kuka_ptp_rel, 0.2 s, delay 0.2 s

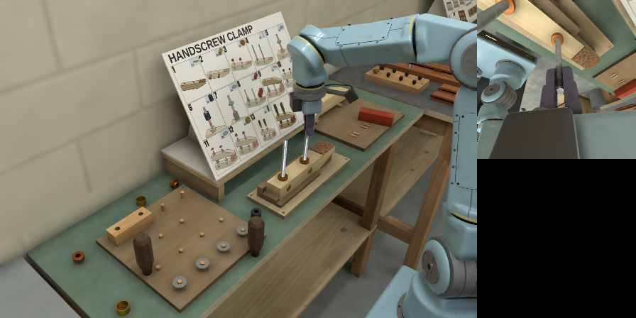R joints 46 10 49 102 -38 89 -69, 455 -44 150, -5 -6 -100, 75 -66 0, 8. Torso joints 301. Base. Camera 15 723 665, 54 -62 -57, -76 -65 0

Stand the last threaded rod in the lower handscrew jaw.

PTP_REL {A1 -2.63, A2 -0.14, A3 -3.69, A4 -0.54, A5 1.96, A6 0.31, A7 21.14}
GRIP(0.0)
